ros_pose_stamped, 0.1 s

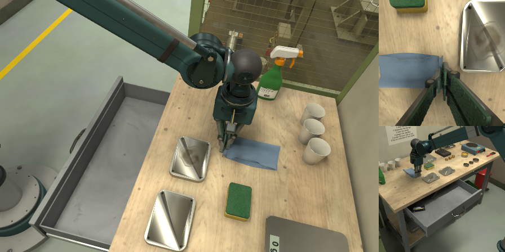R 647 835 176, 4 4 -100, -73 -68 -6, 3. Camera 974 412 870, -49 39 -78, 53 84 9
pose: {position: {x: 0.6472, y: 0.8346, z: 0.1758}, orientation: {x: -0.918, y: 0.397, z: -0.012, w: 0.025}}
gripper: {position: 0.0033}

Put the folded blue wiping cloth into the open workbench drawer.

pose: {position: {x: 0.6483, y: 0.8358, z: 0.1783}, orientation: {x: -0.918, y: 0.397, z: -0.010, w: 0.023}}
gripper: {position: 0.0001}
